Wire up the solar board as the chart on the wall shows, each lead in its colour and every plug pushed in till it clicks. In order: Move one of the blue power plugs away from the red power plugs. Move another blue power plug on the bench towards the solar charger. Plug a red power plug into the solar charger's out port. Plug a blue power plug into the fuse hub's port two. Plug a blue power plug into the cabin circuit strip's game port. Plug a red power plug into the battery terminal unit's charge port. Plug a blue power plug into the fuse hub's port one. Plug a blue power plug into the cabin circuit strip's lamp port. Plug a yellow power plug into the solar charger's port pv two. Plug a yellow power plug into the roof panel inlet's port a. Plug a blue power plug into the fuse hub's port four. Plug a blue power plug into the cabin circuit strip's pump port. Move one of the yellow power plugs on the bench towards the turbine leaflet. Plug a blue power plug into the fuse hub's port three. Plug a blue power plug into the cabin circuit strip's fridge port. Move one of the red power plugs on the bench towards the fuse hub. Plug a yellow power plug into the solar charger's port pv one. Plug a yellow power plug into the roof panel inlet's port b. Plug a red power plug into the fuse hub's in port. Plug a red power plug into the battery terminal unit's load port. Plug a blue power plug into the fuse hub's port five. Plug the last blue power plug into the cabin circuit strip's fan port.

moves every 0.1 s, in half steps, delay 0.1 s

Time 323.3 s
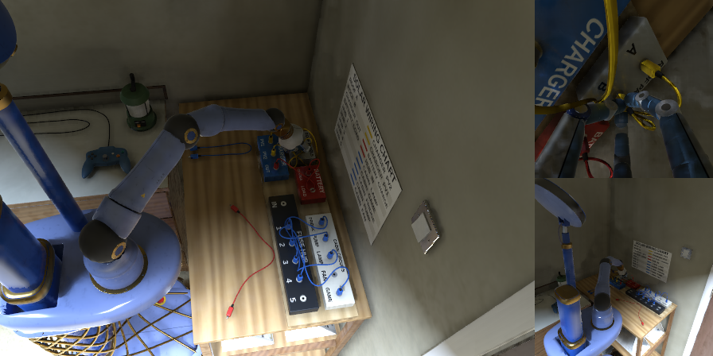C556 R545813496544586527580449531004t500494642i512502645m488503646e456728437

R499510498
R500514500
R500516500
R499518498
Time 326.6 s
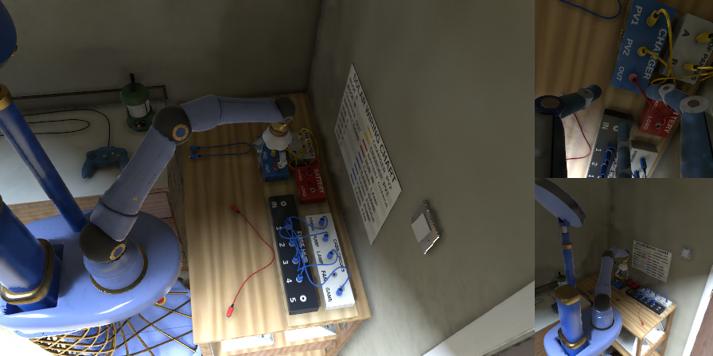C556 R517793469492598516599509489066t500459646i535521647m464520646e453707425

R436536427516542547500e517478458
R438540429517540549500e527490462
R435544429514536551500
R436548427511532551500
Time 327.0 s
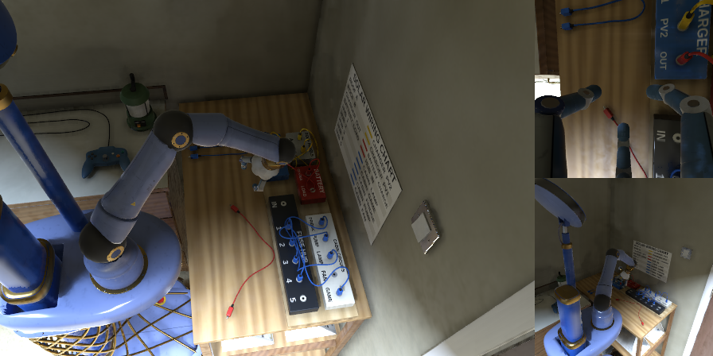C556 R502801454468588534582544464066t500459646i535521647m464520646e456700416

R440554432509528547500
R451558444506522540500
R466560463504516529500
R481556479503508518500
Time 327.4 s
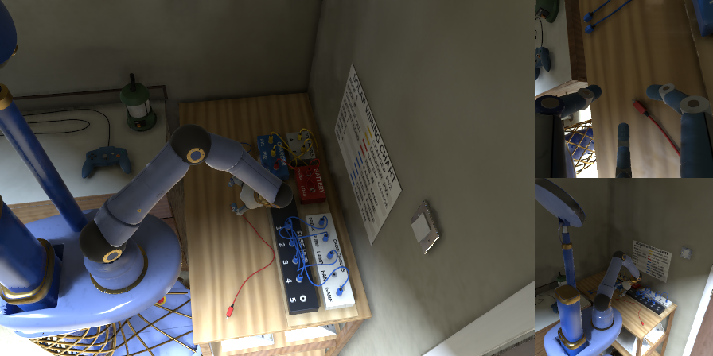C556 R490812442450573547556568454066t500459646i535521647m464520646e466705409

R490546490501504509500
R497530495
R499512498
R499502498
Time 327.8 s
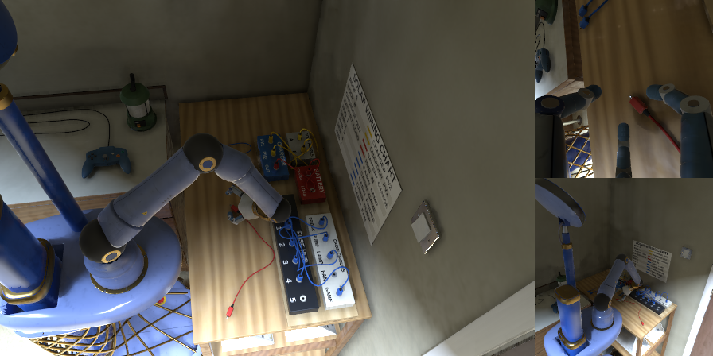C556 R488821440447569549551572453066t500459646i535521647m464520646e472712409

hold
R500500500
R500504500t500505500i495497500m505498500
R500508500501498502500t500511500i490494500m510495500
R502512499t500512500i489494500m510494500
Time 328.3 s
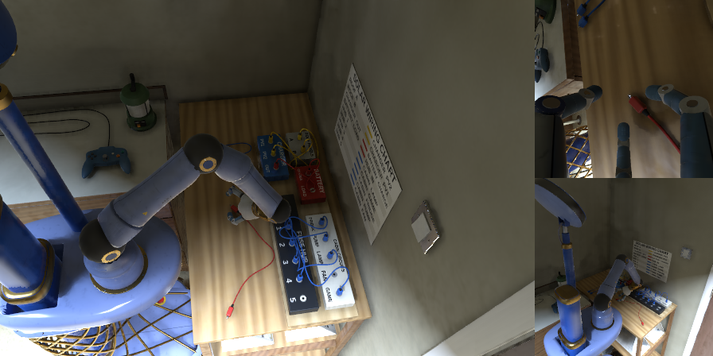C556 R488822440447569549551572453060t500462646i533519647m467519647e472712409

R502516499501500502500t500512500i489494500m510494500
R500520500501500502500t500511500i490494500m510494500
R500520500t500505499i493496498m507496498
R500516500t500501500i498499500m501500500
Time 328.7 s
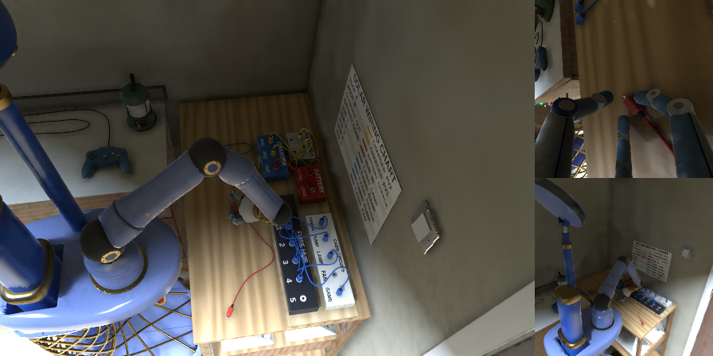C556 R488826440446568549550573454028t500478646i519511647m480511646e475717409

R500514500t500501500i498499500m501499500
R500510500t500508497i490494496m510495496e501510509
Rt500501500i499499500m501500500
Rt500502500i497498499m502499499
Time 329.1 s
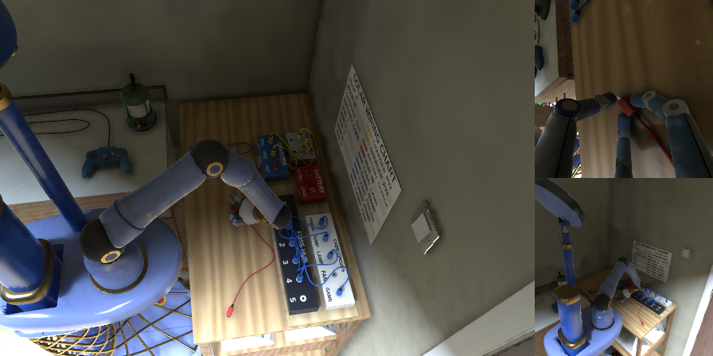C556 R488828440446568549550573454018t500482645i514508645m485509644e476719410

Rt500505498i493496496m507496497
Rt500509496i489494494m511493495
R500500500t500501501i504502502m496502502
R500504500t500503503
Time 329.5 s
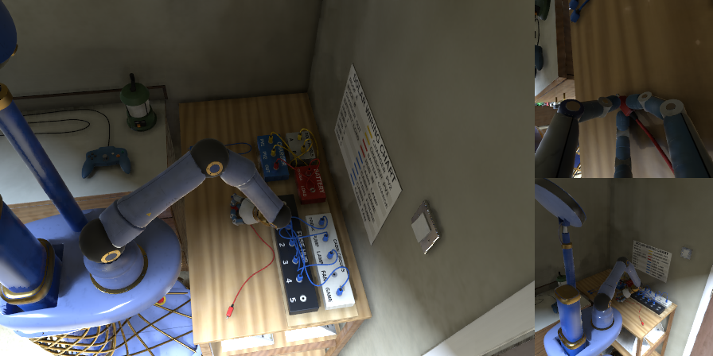C556 R488828440446568549550573454012t500487643i513505644m486506644e475719410

R500506500t500497502i498501500m502501500
Rt500507496i486493493m514493493
Rt500514491i477488486m523488487
Rt500515492i478488486m523488486
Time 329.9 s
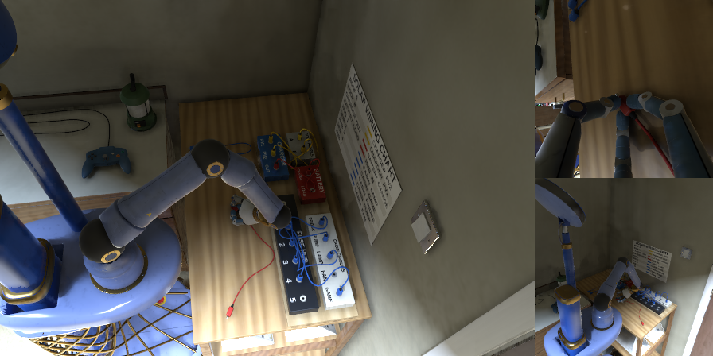C556 R488829440446568549550573454009t500490643i512504644m487505644e476719410

R499496498t500510495i478491487m523491487
R499488498i478492486
R500476500i477492485m523492486
R500464500t500508495
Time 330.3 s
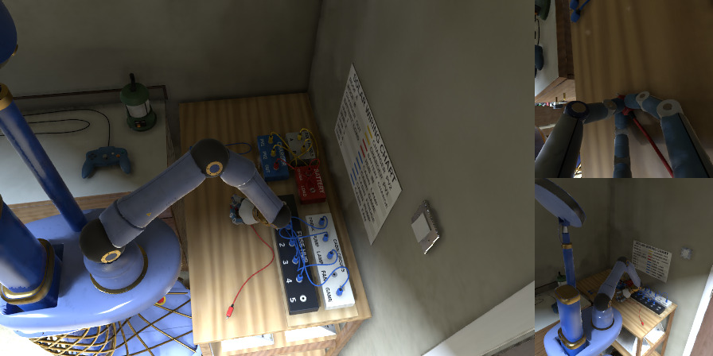C556 R488827439446568549550573454005t500493642i511503644m487503644e475718410

R500460500
R500458500
R502468499m524493485
Rt500507496i476492485
